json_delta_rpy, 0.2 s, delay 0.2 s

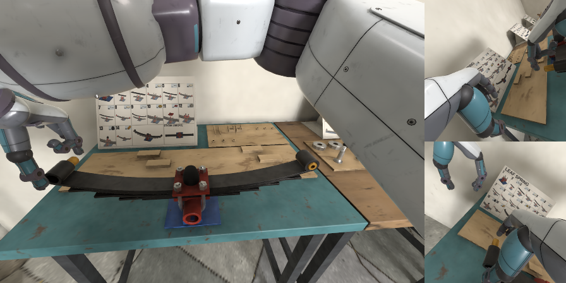R 585 312 159, 0 1 -100, 100 -1 0, 62, tips 22 2 153, 22 114 155, 9 54 93. L 711 493 186, 17 -20 -97, -63 73 -26, 57, tips 21 -19 153, 30 -97 155, 6 -96 155. Base. Head -4 31. Camera 271 -6 389, 85 -6 -52, -7 -100 0

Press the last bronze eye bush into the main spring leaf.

{"right": {"position": {"x": -0.1, "y": 0.4, "z": -1.7}}}
